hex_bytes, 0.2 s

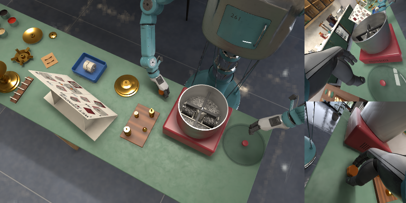R 37 1335 655, 0 100 0, 60 0 -80, 47, tips 15 16 125, 21 77 126, 4 78 125. L 455 1076 339, 0 100 0, 99 0 16, 56, tips 15 -11 124, 21 -82 125, 4 -82 125. Base. Camera 1360, -1 92 40, 100 2 0

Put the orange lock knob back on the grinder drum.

8008008008008008009818028298017FF7C58008017D380D8008008008008008006C3800800800800800800800800800800800800
